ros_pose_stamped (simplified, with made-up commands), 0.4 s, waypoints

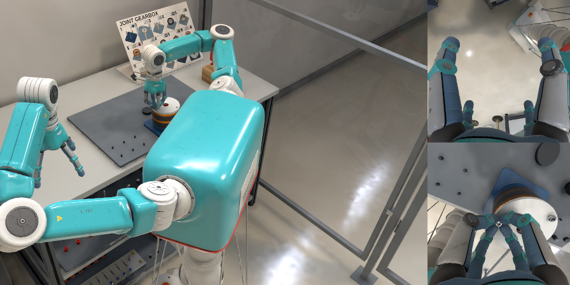R 339 -339 990, -1 0 -100, -71 -71 1, 8, tips 0 -10 122, 10 0 122, 0 11 122, -11 0 123. L 322 270 1203, 0 0 -100, 0 -100 0, 126, tips 0 73 123, 73 0 123, 0 -73 123, -73 0 123. Base. Camera -266 888 1947, 21 -74 -64, -94 -33 6
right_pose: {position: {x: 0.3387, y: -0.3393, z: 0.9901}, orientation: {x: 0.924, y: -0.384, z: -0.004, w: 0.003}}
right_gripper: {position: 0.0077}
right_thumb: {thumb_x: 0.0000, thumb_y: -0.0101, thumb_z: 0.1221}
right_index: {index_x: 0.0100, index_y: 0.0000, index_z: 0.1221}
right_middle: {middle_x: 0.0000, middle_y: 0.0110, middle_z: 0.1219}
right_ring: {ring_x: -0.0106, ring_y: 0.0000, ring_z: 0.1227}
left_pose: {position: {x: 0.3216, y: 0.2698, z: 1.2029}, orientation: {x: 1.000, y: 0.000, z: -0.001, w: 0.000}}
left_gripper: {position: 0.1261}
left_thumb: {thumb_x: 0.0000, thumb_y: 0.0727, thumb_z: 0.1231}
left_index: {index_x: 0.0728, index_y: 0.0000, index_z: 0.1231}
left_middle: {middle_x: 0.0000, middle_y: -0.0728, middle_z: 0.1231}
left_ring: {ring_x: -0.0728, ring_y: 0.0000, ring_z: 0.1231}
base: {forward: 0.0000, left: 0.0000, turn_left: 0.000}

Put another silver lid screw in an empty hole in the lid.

right_pose: {position: {x: 0.3392, y: -0.3391, z: 0.9849}, orientation: {x: 0.924, y: -0.383, z: -0.004, w: 0.003}}
right_gripper: {position: 0.0000}
right_thumb: {thumb_x: 0.0000, thumb_y: -0.0075, thumb_z: 0.1210}
right_index: {index_x: 0.0066, index_y: 0.0000, index_z: 0.1204}
right_middle: {middle_x: -0.0010, middle_y: 0.0087, middle_z: 0.1209}
right_ring: {ring_x: -0.0058, ring_y: -0.0010, ring_z: 0.1205}
left_pose: {position: {x: 0.3218, y: 0.2698, z: 1.2028}, orientation: {x: 1.000, y: 0.000, z: 0.000, w: 0.000}}
